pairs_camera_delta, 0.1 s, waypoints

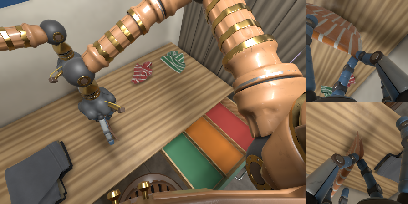R -209 69 663, -1 54 84, -93 30 -20, 0, tips 0 -7 179, 115 0 177, 0 12 180, -115 0 177. L -350 -93 766, 0 53 85, -93 31 -19, 0, tips 0 9 180, 115 0 177, 0 -10 180, -115 0 177. Base. Head -15 57. Camera 1736, 0 -54 -84

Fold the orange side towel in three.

R: position x=-1 y=-1 z=-2 rotation rx=+0.0 ry=+0.6 rz=+0.0 thumb thumb_x=+0 thumb_y=+9 thumb_z=-6 index index_x=+1 index_y=+0 index_z=+0 middle middle_x=+0 middle_y=-16 middle_z=-9 ring ring_x=+0 ring_y=+0 ring_z=+0 | L: position x=+0 y=+0 z=+0 rotation rx=-0.5 ry=-0.4 rz=+0.3 thumb thumb_x=+0 thumb_y=-10 thumb_z=-6 index index_x=+0 index_y=+0 index_z=+0 middle middle_x=+0 middle_y=+16 middle_z=-9 ring ring_x=-1 ring_y=+0 ring_z=+0 | base forward=+0 left=+0 turn_left=+0.0 | head pan=-0.4 tilt=+0.0
